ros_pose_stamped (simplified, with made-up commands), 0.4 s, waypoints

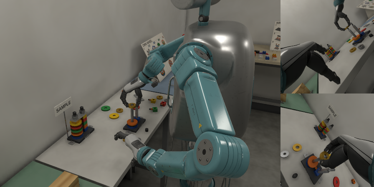R 350 -15 139, 2 -3 -100, 96 29 1, 33, tips 15 21 124, 21 68 126, 4 70 125. L 274 250 82, 55 -33 -77, -66 40 -64, 96, tips 15 12 123, 21 -106 124, 4 -106 125. Base. Camera -36 970 710, 30 -85 -44, -94 -33 0
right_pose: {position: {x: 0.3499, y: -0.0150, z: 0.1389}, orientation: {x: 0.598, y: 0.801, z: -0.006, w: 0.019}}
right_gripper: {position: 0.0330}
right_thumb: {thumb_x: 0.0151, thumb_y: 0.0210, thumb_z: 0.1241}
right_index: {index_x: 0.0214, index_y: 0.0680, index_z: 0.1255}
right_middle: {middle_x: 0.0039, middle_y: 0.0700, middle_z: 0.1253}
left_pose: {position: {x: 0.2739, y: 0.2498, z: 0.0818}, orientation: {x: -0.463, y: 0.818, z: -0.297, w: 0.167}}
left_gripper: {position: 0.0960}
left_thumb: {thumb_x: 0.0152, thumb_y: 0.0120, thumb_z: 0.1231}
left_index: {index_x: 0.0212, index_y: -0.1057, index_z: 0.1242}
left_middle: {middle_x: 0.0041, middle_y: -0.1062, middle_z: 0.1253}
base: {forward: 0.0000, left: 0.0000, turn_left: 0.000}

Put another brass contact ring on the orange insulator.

right_pose: {position: {x: 0.3490, y: -0.0152, z: 0.1283}, orientation: {x: 0.598, y: 0.801, z: -0.006, w: 0.018}}
right_gripper: {position: 0.0183}
right_thumb: {thumb_x: 0.0153, thumb_y: 0.0283, thumb_z: 0.1230}
right_index: {index_x: 0.0205, index_y: 0.0633, index_z: 0.1244}
right_middle: {middle_x: 0.0041, middle_y: 0.0674, middle_z: 0.1248}
base: {forward: -0.0001, left: 0.0001, turn_left: 0.000}
